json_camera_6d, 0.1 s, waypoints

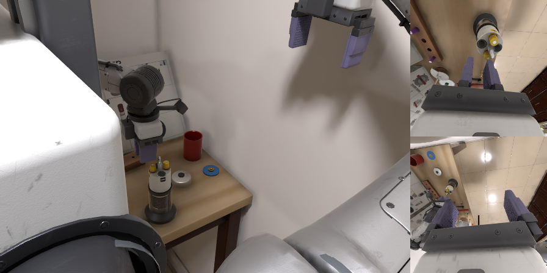R 193 -143 571, -5 83 55, 61 46 -65, 94. L -141 39 833, -5 83 55, 45 51 -73, 23. Base. Camera 692, 5 -83 -55
{"right": {"position": [0.193, -0.143, 0.571], "rotation": [0.793, -0.301, 0.529, 0.607, 0.462, -0.647], "gripper": 0.094}, "left": {"position": [-0.141, 0.039, 0.833], "rotation": [0.891, -0.210, 0.402, 0.451, 0.511, -0.732], "gripper": 0.023}, "base": [0.000, 0.000, 0.000]}

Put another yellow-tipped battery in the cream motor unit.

{"right": {"position": [0.192, -0.143, 0.570], "rotation": [0.793, -0.301, 0.530, 0.607, 0.461, -0.647], "gripper": 0.094}, "left": {"position": [-0.178, 0.024, 0.902], "rotation": [0.740, -0.337, 0.582, 0.671, 0.435, -0.601], "gripper": 0.029}, "base": [-0.001, 0.000, -0.001]}
